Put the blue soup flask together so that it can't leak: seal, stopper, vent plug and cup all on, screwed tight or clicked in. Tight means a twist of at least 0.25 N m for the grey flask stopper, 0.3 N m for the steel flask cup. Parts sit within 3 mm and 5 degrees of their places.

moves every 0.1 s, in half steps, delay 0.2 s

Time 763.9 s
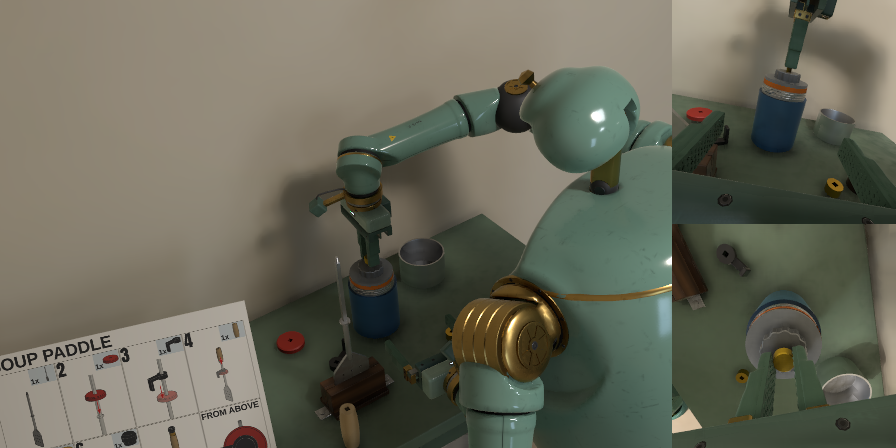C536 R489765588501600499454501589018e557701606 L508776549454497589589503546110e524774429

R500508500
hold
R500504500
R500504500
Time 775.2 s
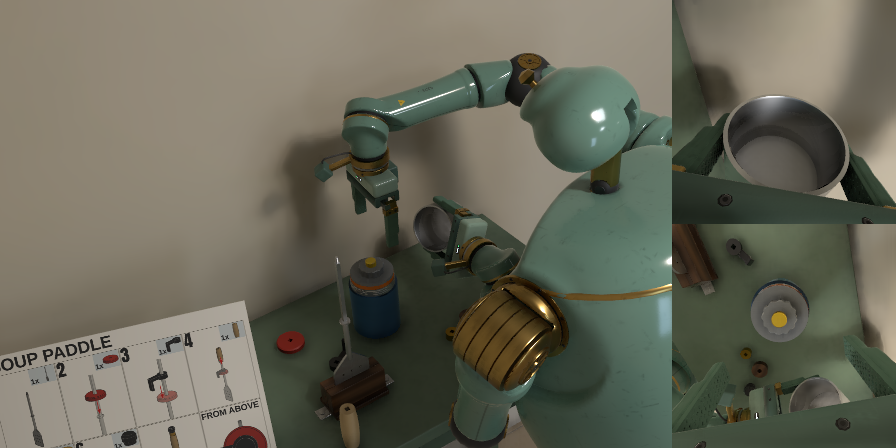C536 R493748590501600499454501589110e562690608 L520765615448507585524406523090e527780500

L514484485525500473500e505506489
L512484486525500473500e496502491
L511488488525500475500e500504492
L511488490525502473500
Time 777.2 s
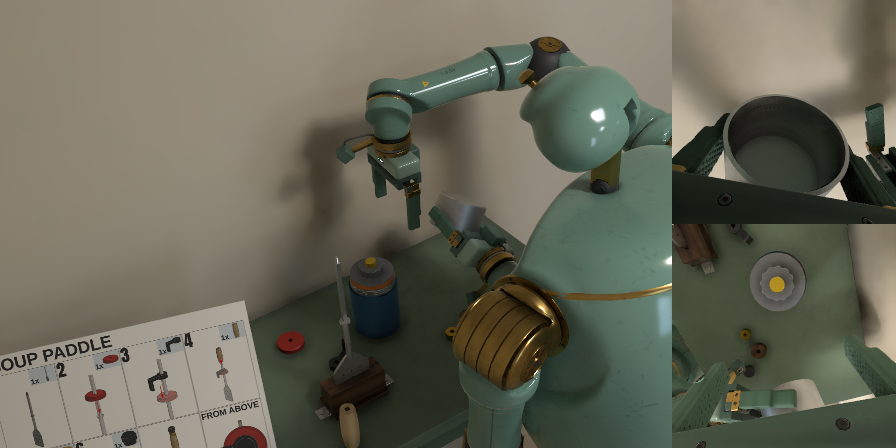C536 R504741594500600499454501589110e571687615 L527755605454481587432444452090e531783491

R544482515 L500494498523510475500
R546490515 L498496500523510475500
R548496516 L498496500523512473500
R548500516 L500498500523512473500
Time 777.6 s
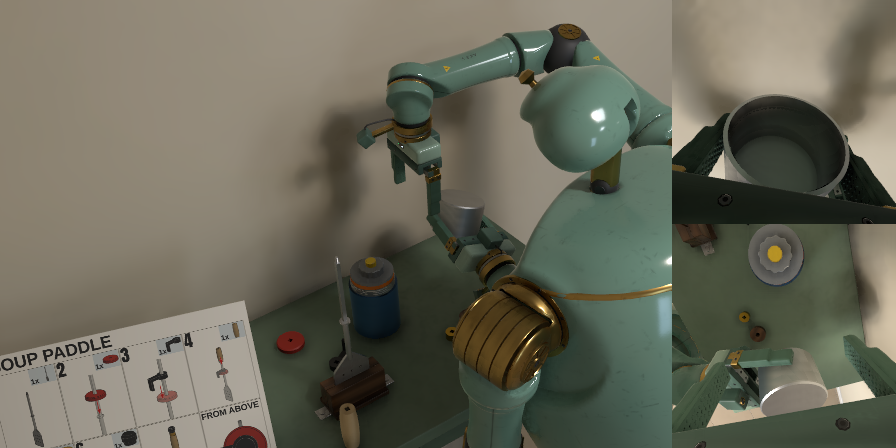C536 R513737596501600499454501589110e580684620 L527754605456475586420467450090e531783491

R550504516 L502496499521512474500
R550506516 L502496499517510480500
R548508516 L500498498514508485500
R536506511
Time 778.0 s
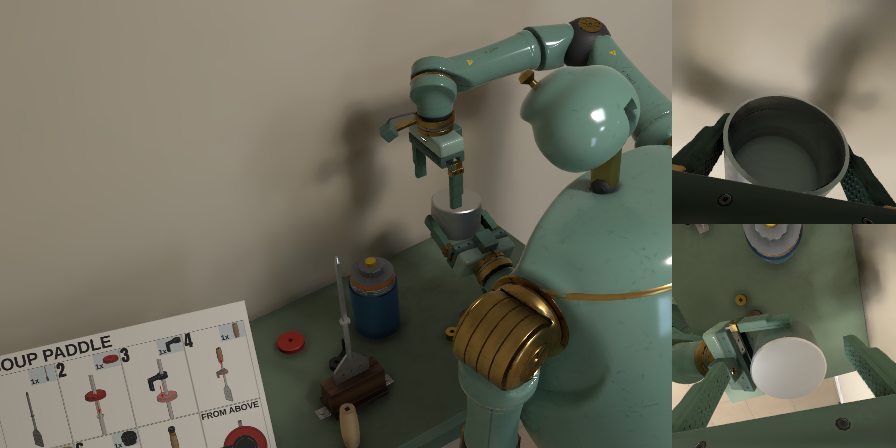C536 R524738600500600499454501589110e589684624 L527754605458470586412490454090e530783491

R521502505
R510500500 L500496500500500500500
hold
hold
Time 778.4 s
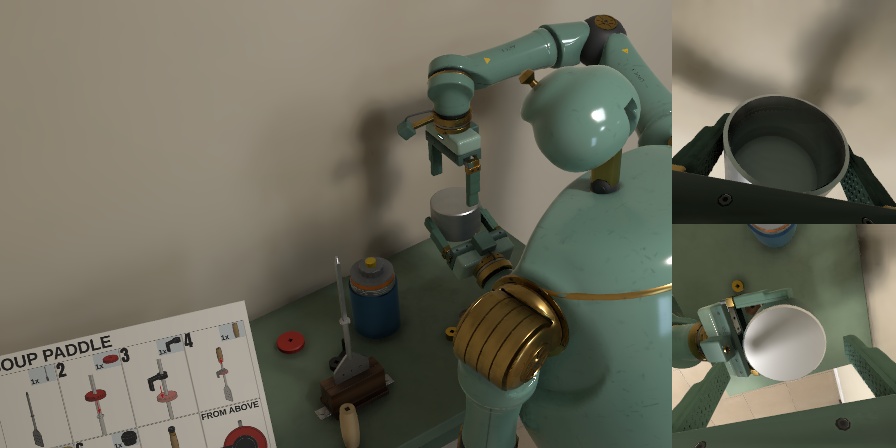C536 R530739602501600499454501589110e597685627 L526754605459468585411497455090e529783491

hold
R500506498
R500516498500500500497
R498528500
R498536500
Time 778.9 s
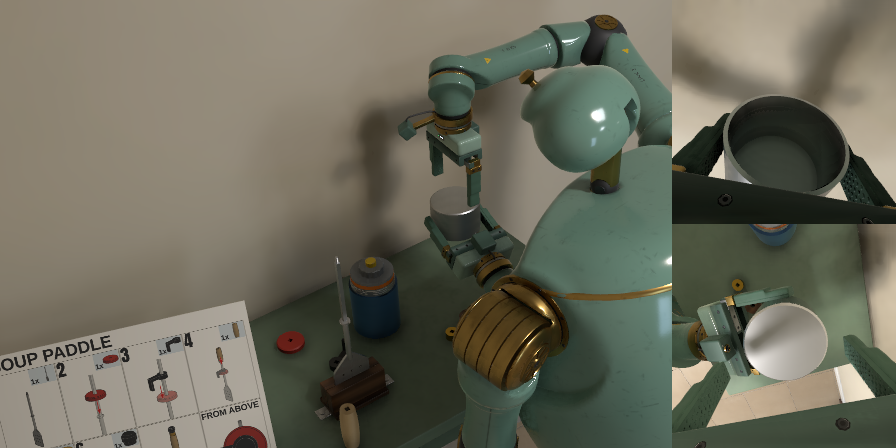C536 R530739602501600499454501589110e597685627 L526754605459468585411497455090e529783491

R500540500 L500500498
R502538500
R500528500
R500518500500500500497
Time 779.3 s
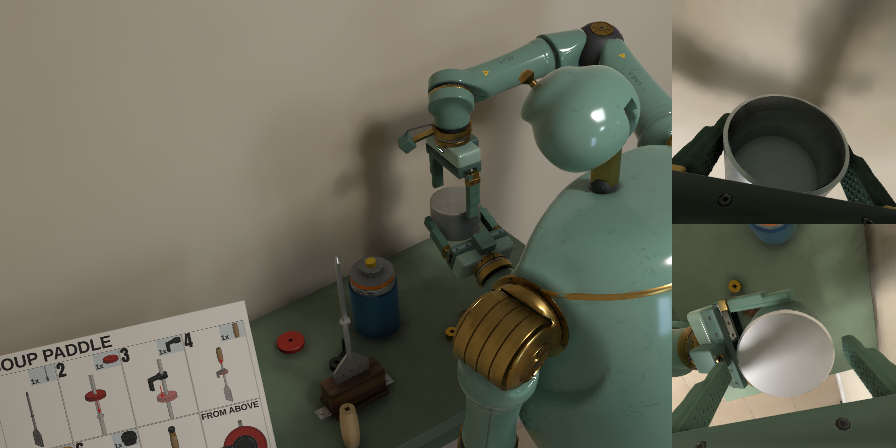C536 R530746602501600499454501589107e596689628 L526754605459468585411497455090e529783491

R500510500
hold
hold
R500498500500500500468
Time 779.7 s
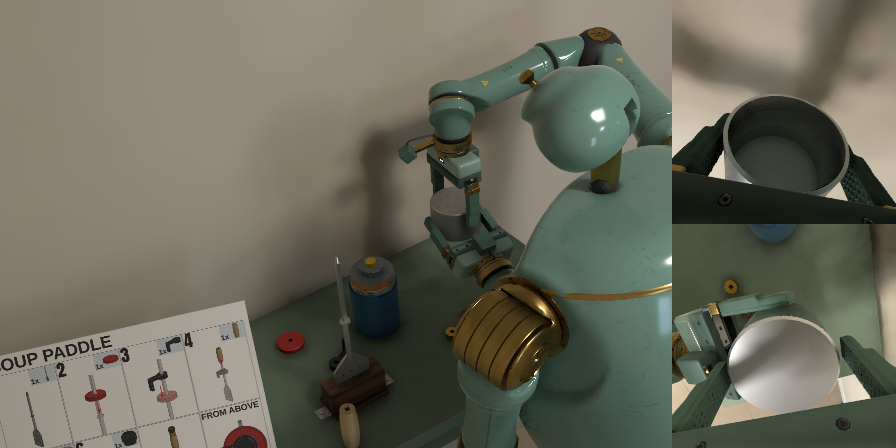C536 R530751602501600499454502589104e596692629 L526754605459468585411497455090e529783491

hold
hold
hold
hold
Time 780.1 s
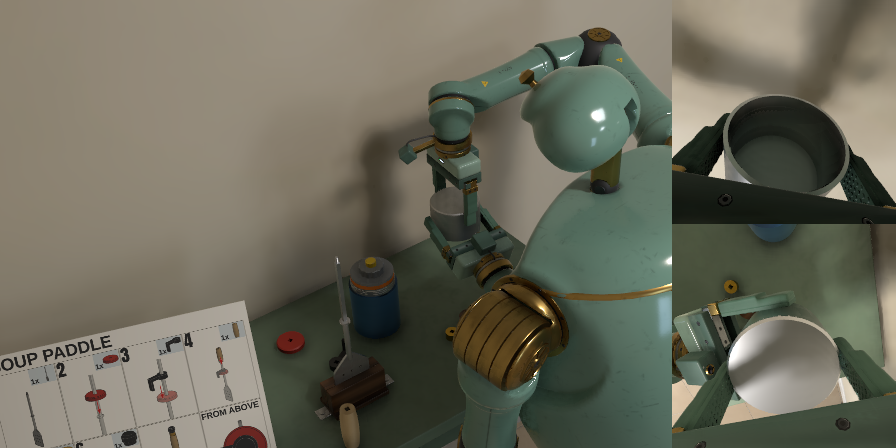C536 R530751602501600499454502589090e596692629 L526754605459468585411497455090e529783491

hold
L500498498500500500520
hold
hold
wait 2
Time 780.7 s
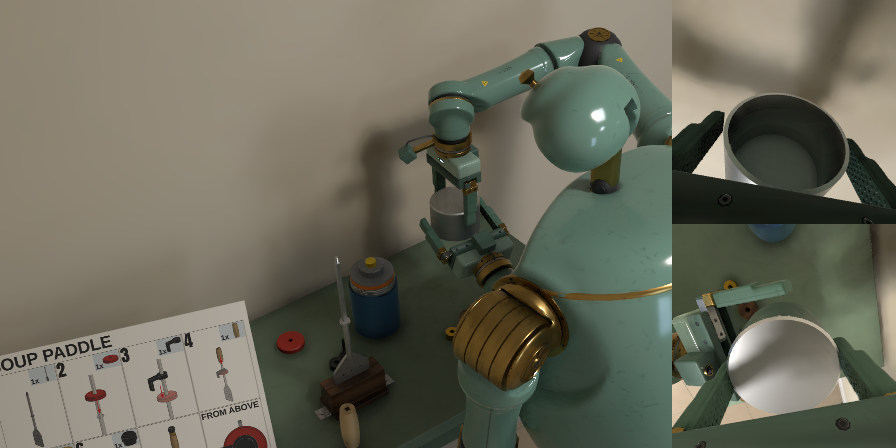C536 R530751603501600499454502589090e596692629 L526754605459468585411497456110e529783491

hold
R500484498 L504504493
R500470498 L508506483
R500464502 L514508475
R497466503500498500500 L518508469
R495474505500492500500 L517506471499498504500
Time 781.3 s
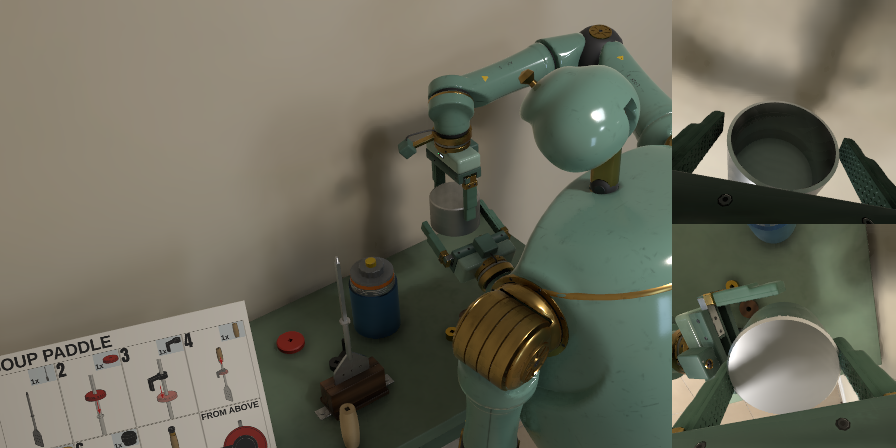C536 R530747602501600499454502589090e596690629 L527755603459468585410497456110e529783490

R492480506500484500500 L514506475494496507500
R488486507500476500500 L509504480490494514500e498504483
R480492507500468500500 L506506485485492521500
R471494507502466500500 L500504490481488526500
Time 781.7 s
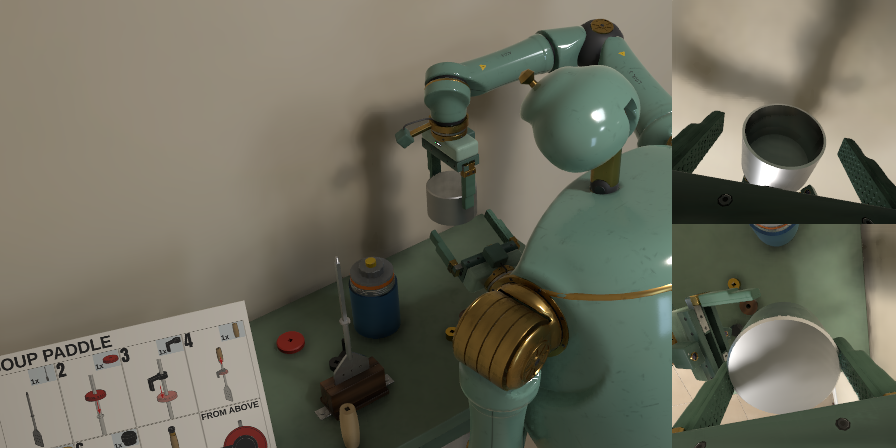C536 R528742604501600499447502585090e596687628 L531756597458469586411492454110e531785485

R468496505502464500500 L500504490481488528500
R469498499500464500500 L500504492478488530500
R471500493500464500500 L498506493478488530500
R470500489500464502500 L496506493478488530500
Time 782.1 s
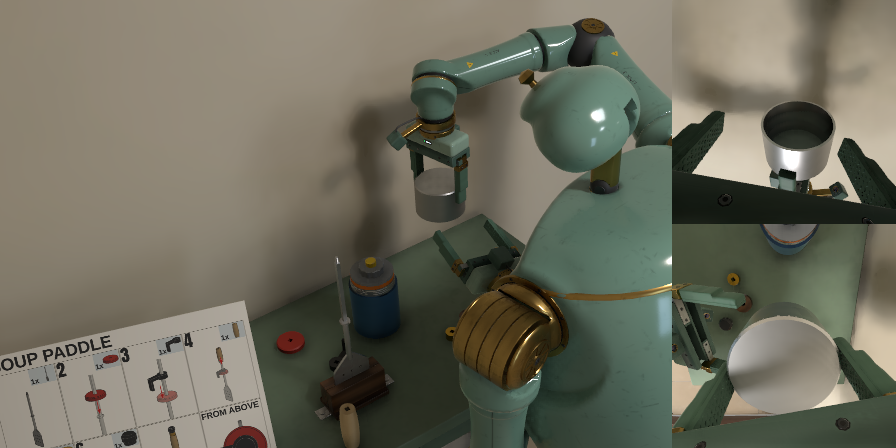C536 R522742605502600500427502569090e591685626 L531757595457473586419470450110e531785482

R466500486500464502500 L492508492478488530500
R463502485500466500500 L490510491478488530500
R461504484502466500500 L488510491478490530500
R459506482500464500500 L488510489478490530500
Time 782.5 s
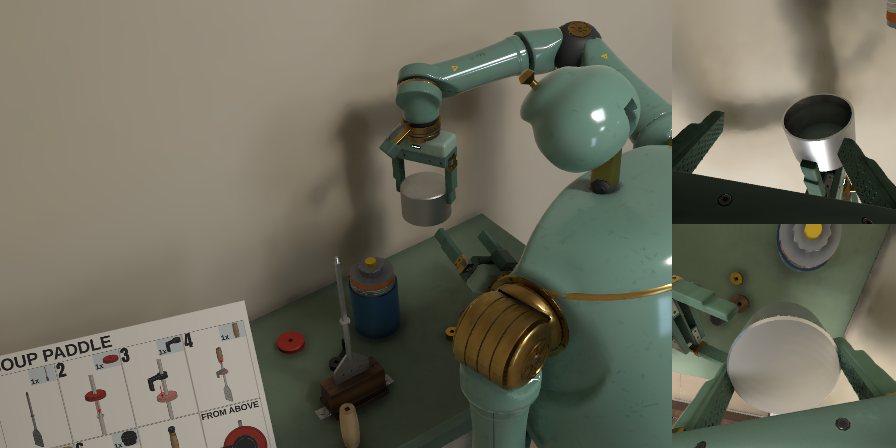C536 R515742603502600499412502548090e585685623 L530759594455477586433445450110e531785480

R460508478500464502500 L489508487478490530500
R459508474500464502500 L487508485476490529500e486500488
R459506474500464500500 L485510484476490529500
R461504474500464500500 L485510484478490532500
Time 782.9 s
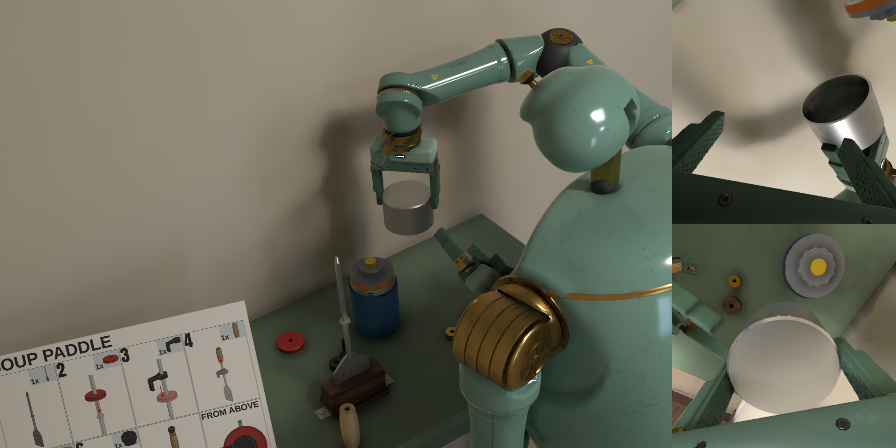C536 R507744600502600500403501524090e577685618 L527761591453481586450425457110e530786478

R463506475501464502500 L485512484478490532500
R463508475501466502500 L487512487476490529500
R465508475500466500500 L485514486476490529500
R466508477500464500500 L485514486476492529500
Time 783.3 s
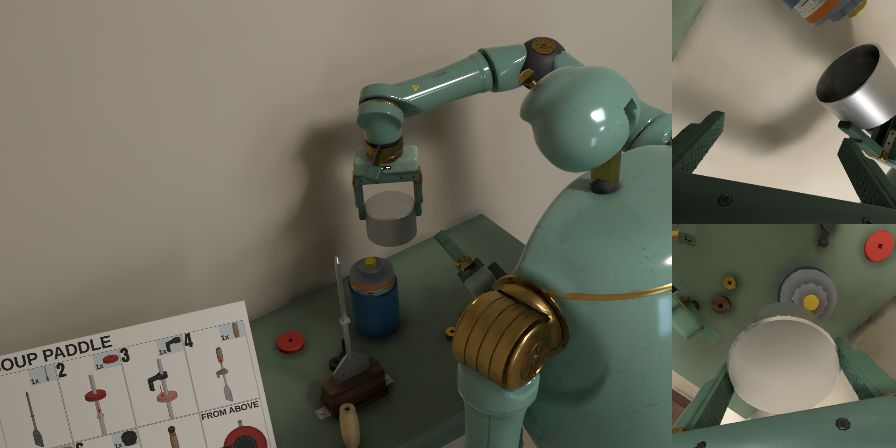C536 R498745594501600501400501497090e569686613 L525763588451485586472409468110e527786475

R470508480500464500500 L485512486476492529500
R475508486500464500500 L487510487476492529500
R480508489500464502500 L487510487476492529500
R488508491500464502500 L485512484476492529500
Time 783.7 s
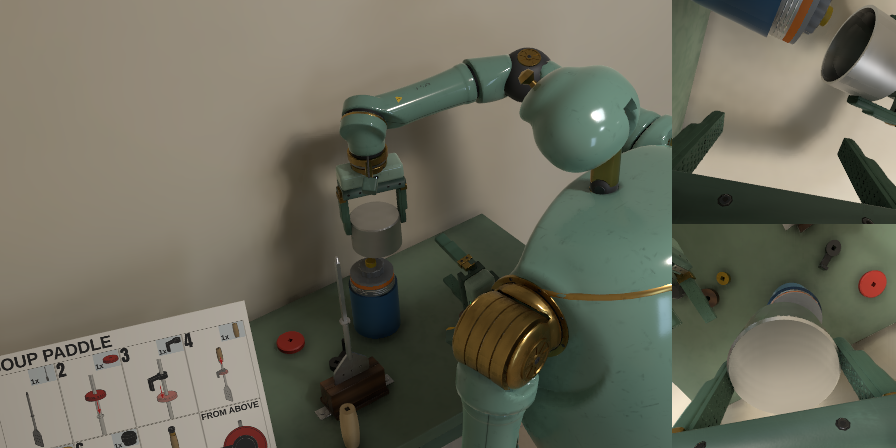C536 R491747590502600501404502472090e562687607 L522766586448489585494402484110e525786472

R493508494500466500500 L483512484476492529500
R497508497500466500500 L481512483474492529500e480498491
R499508498500464500500 L481510483474492529500
R499508498500464500500 L479512485474494529500
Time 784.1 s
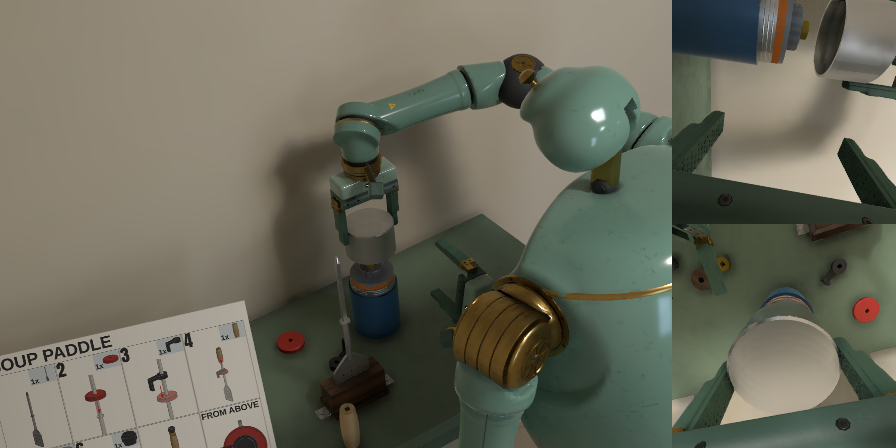C536 R488749589501600501414501448090e559688604 L518769583446493584516401501110e523786470

R499506498500466500500 L480514483474494529500
R499506498500466500500 L480514483474494529500
R500506498500464500500 L481514483474494529500
R500506500500464500500 L481514483474494529500
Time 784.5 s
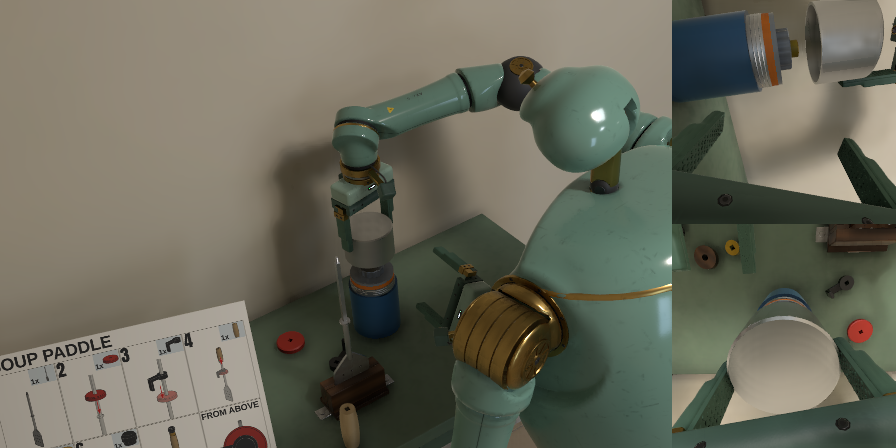C536 R487751588501600501430501428090e558689604 L514772579443497582535409521110e518785468

R500508500500466500500 L482514481475494527500
R500508498500472500500 L483512484475494527500
R502508499500480500500 L484512488473496526500
R502504500500488500500 L488512491473496526500e483496502
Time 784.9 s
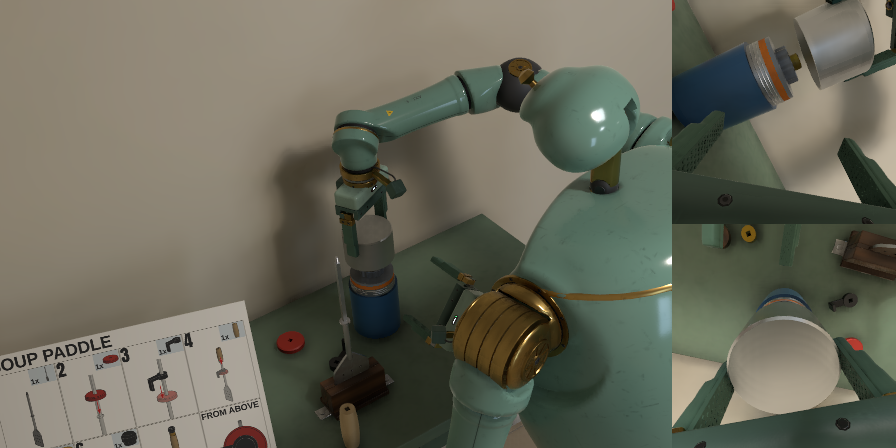C536 R487753588501600501451501413090e558690603 L510775576440500580551423538110e515784465

L490512491473496526500
L489512493471496528500
L489512495471496526500
L489512495471496526500
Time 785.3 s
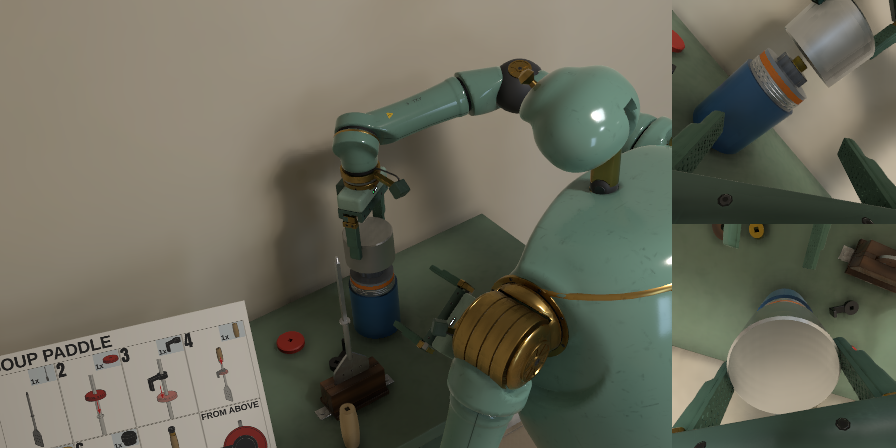C536 R487754588501600501457501410090e558690604 L508778574438503578563444553110e512784465

L491512496471496526500
L491510496471496526500
L491510496472496524500
L490510498472498524500
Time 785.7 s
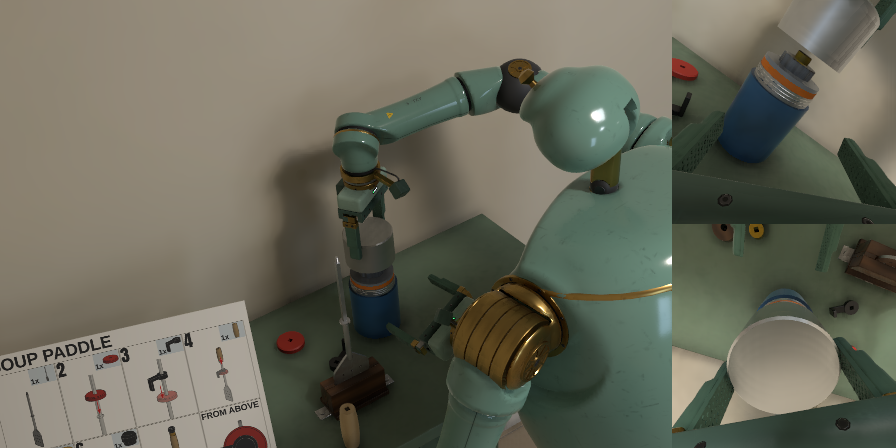C536 R487754588501600501457501410090e558690604 L506780574434507575570470564110e511783466

L492510500472498522500
L492510500477498519500
L494508501482500514500
L498504501490500506500
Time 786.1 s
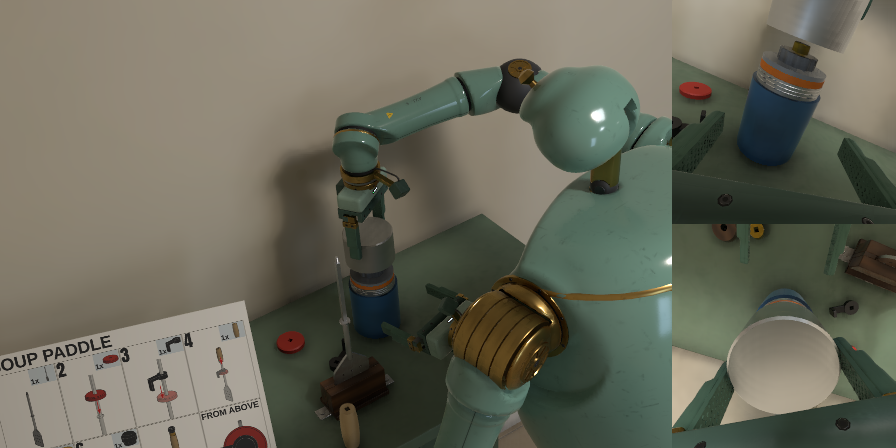C536 R487754588501600501457501410090e558690604 L504783573431511572572495569110e510783468

L500500500
hold
hold
R502504499 L492498506501500502500
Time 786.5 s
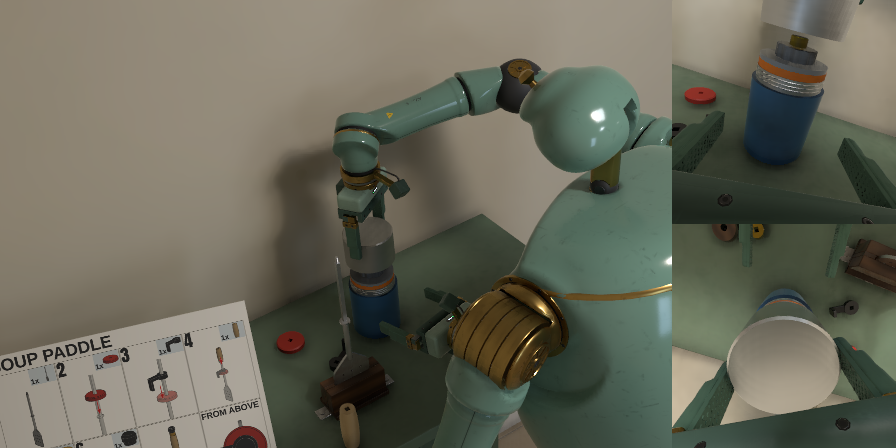C536 R487754588501600501457501410090e558690604 L503784574431513571572503569110e510783469

R502508499 L484498517
R500510498 L471500528503500503500e478492523
R500510498 L463502534503500503496e473490528
R500512498 L460502538503500503500
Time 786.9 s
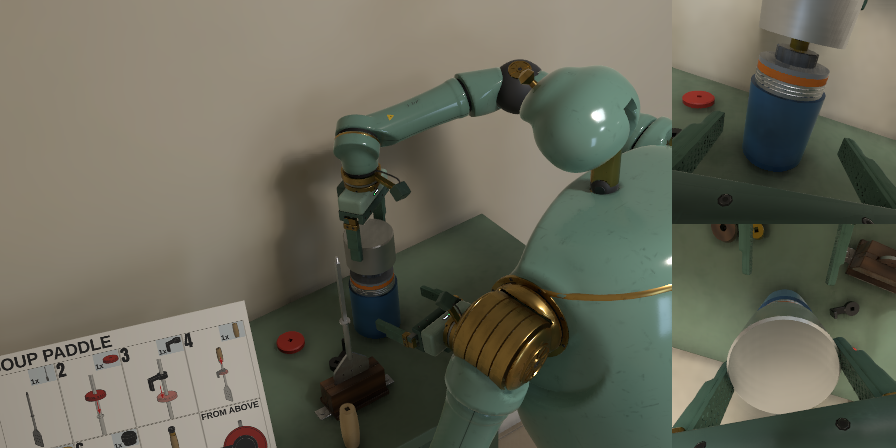C536 R487755588501600501457501410090e558691604 L501784576431511571572503570110e509783470

R500514500 L461502540503500503500
R500514500501500502500 L461500540503500503500
R500514498 L463500534503500503500
R500512498 L469500525
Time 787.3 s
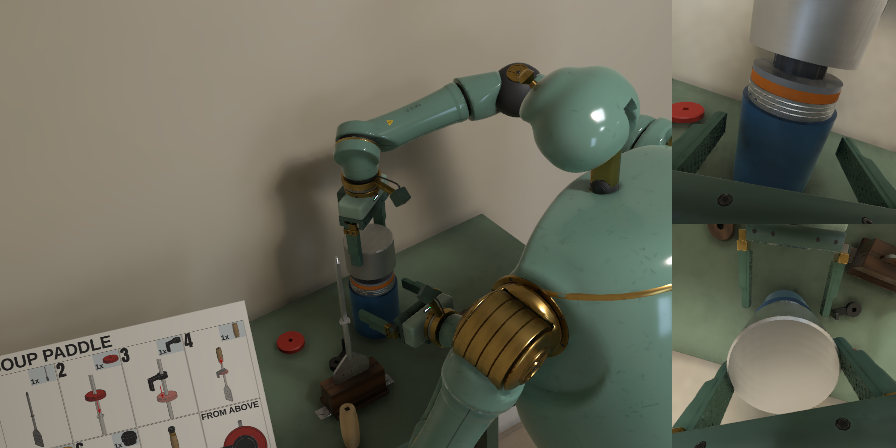C536 R487758588500600501457501410090e558692604 L492785584430507571572503570106e504781476

R500508500 L479498518501500502500
L489498510
hold
hold
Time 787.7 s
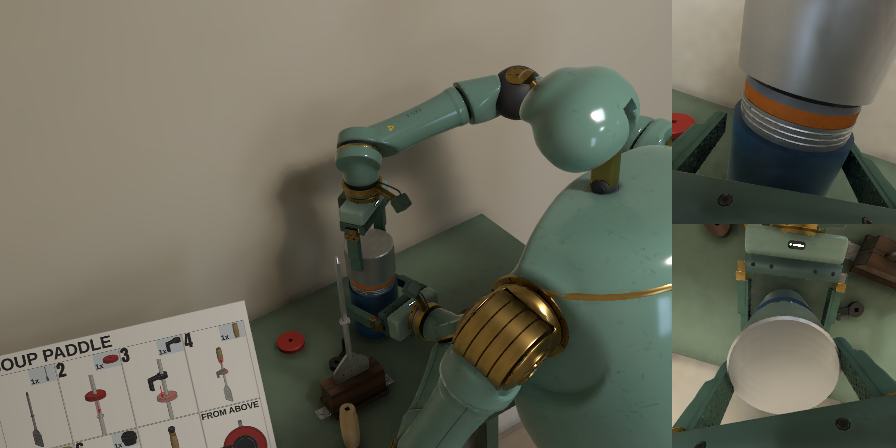C536 R487760588500600502457501410090e558694604 L486785589430505571571503570106e501779481

L502498500500502500466
hold
L500498500500500500500
L500500498
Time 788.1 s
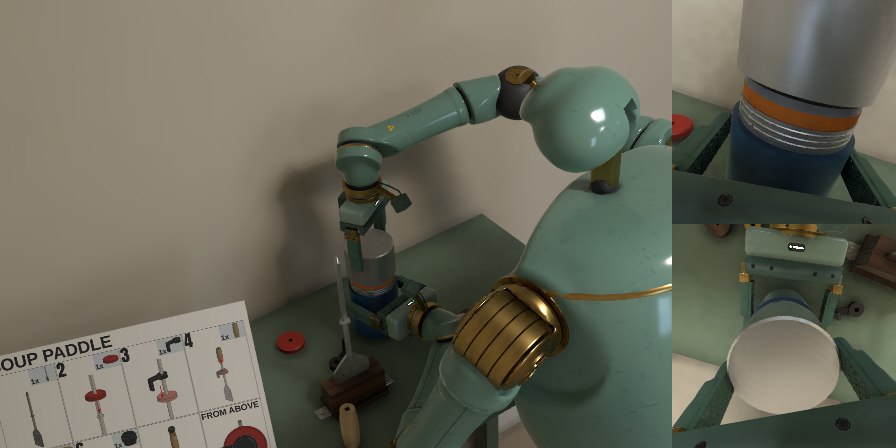C536 R487760588500600502457501410090e558694604 L486785590430505572572503569090e501779481

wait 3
R500498498
R501500496
hold
R499502496
R499504498
R500506498
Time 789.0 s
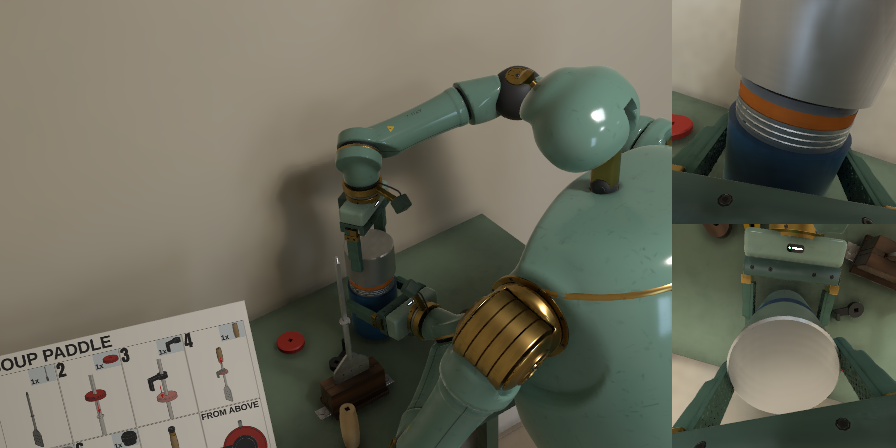C536 R487760587500600502457501410090e557694604 L486785590430505572572503570091e501779481

R502508499
R502508499
R500508500
R500508500
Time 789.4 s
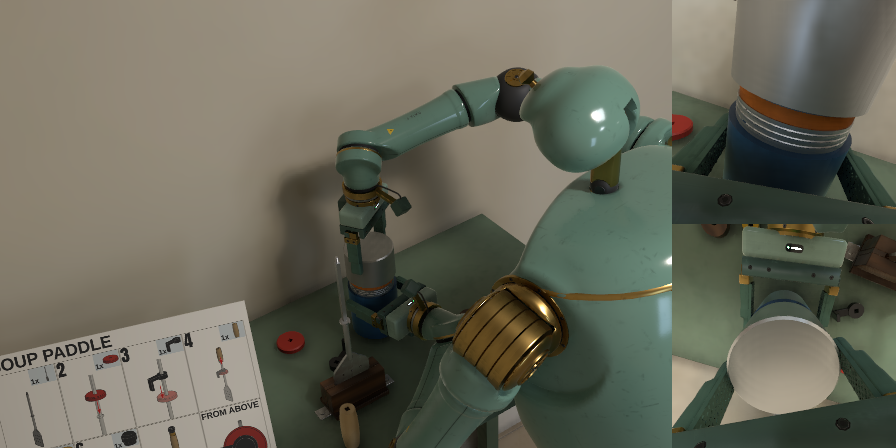C536 R487762587500600502457501410090e557695604 L486785590430505572572503570091e501779481

R500508500
R500506500
R500506500
R500504498
